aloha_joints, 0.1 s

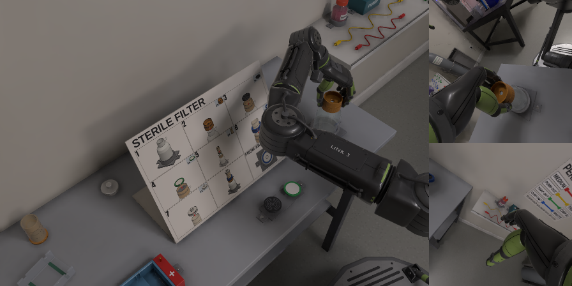R joints 104 51 -67 94 -97 91 -152, 521 -245 1111, 0 0 -100, 97 25 0, 96, tips 15 -12 123, 21 106 124, 4 106 125, -13 107 122, -28 104 102. L joints 94 37 -89 80 127 -81 -72, 479 119 927, 0 -1 -100, 39 92 -1, 47, tips 19 -13 125, 21 -76 126, 3 -74 126, -12 -67 122, -28 -69 109. Torso joints 330. Base. Camera -212 759 1792, 60 -24 -76, -38 -93 0
[1.632, 0.653, -1.552, 1.404, 2.221, -1.407, -1.250, 0.49, 0.019, -0.013, 0.125, 0.021, -0.076, 0.126, 0.003, -0.074, 0.126, -0.012, -0.067, 0.122, -0.028, -0.069, 0.109, 1.810, 0.899, -1.162, 1.648, -1.685, 1.582, -2.649, 1.00, 0.015, -0.012, 0.123, 0.021, 0.106, 0.124, 0.004, 0.106, 0.125, -0.013, 0.107, 0.122, -0.028, 0.104, 0.102, 0.330, 0.000, 0.000, 0.000]

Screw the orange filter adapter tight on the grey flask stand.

[1.623, 0.548, -1.542, 1.263, 2.247, -1.615, -1.522, 0.32, 0.015, -0.044, 0.118, 0.020, -0.055, 0.121, 0.005, -0.063, 0.122, -0.012, -0.067, 0.122, -0.028, -0.069, 0.109, 1.808, 0.901, -1.163, 1.651, -1.685, 1.581, -2.648, 1.00, 0.015, -0.012, 0.123, 0.021, 0.106, 0.124, 0.004, 0.106, 0.125, -0.013, 0.107, 0.122, -0.028, 0.104, 0.102, 0.331, 0.000, 0.000, 0.000]
